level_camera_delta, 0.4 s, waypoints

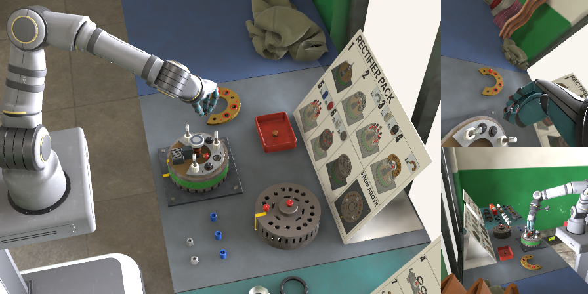R -61 1124 1071, 0 100 1, 64 0 77, 8, tips 13 28 104, 20 49 105, 5 48 105. Base. Camera 1279, -2 76 65, 100 2 0

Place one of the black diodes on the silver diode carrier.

R528508426500500500492t501508498i499495499m501496499
